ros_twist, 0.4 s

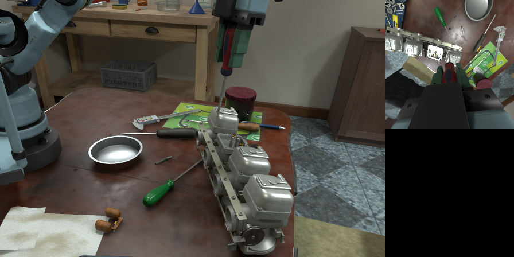R 394 -283 270, -12 3 -99, -8 100 4, 32. Camera 26 -741 424, 47 74 -48, 85 -52 3

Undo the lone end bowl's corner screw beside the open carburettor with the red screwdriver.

twist: {linear: {x: -0.003, y: 0.001, z: -0.015}, angular: {x: 0.16, y: -0.02, z: 1.31}}
gripper: {position: 0.022}
